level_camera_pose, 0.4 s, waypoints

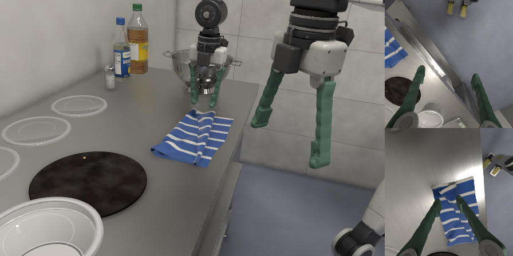R 58 356 906, 0 100 0, 93 0 -37, 40. L 168 238 460, 0 100 0, 47 0 -88, 124. Camera 421, 3 45 89, 100 -7 0
R515589476500600500593500463040 L542559365500600500547500412124

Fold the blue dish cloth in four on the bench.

R516591475499600500593501463080
